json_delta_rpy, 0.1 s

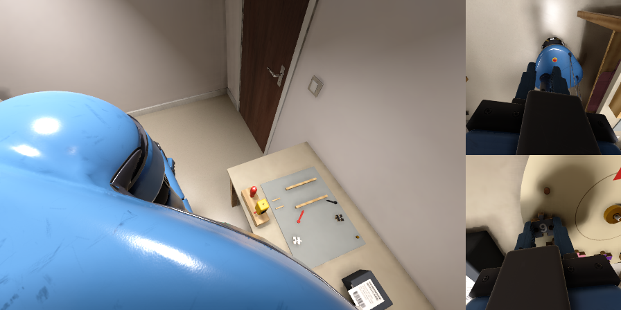R 211 -688 45, 0 0 -100, -63 -78 0, 31. L 219 471 205, 0 0 -100, 64 -77 0, 26. Base. Camera 89 35 948, 45 27 -85, 52 -86 0

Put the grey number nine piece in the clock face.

{"right": {"position": {"x": -0.8, "y": 0.1, "z": -1.4}, "grip": 0.23}}
